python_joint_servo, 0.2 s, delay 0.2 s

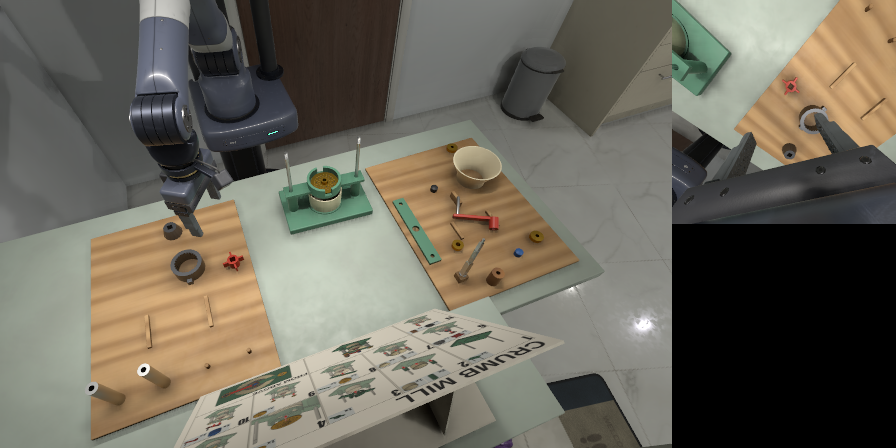R joints 16 36 73 0 71 -73, 538 -133 1001, 0 0 -100, 84 -54 0, 83. Torso joints 495. Base. Camera 1039 -62 1582, -53 22 -82, 38 93 0
arm.servo_j([0.274, 0.622, 1.281, 0.003, 1.238, -1.271])
arm.gripper.move(0.083)
torso.move(0.495)
base.move(0.000, 0.000, 0.000)

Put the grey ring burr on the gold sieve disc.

arm.servo_j([0.390, 0.773, 1.207, 0.001, 1.161, -1.419])
arm.gripper.move(0.086)
